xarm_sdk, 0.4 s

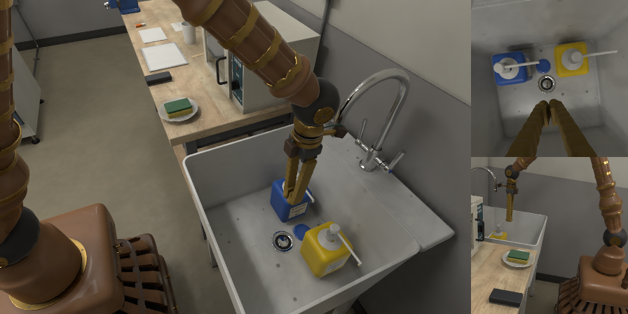R 737 -145 885, 1 1 -100, 0 -100 -1, 0. Camera 411 -513 1531, 26 64 -72, 92 -39 -1
arm.set_servo_cartesian([736.9, -145.3, 885.0, -179.3, -0.4, -0.1])
arm.set_gripper_position(0)

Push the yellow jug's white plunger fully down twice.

arm.set_servo_cartesian([790.5, -222.7, 871.6, -180.1, 0.0, -0.1])
arm.set_gripper_position(2)
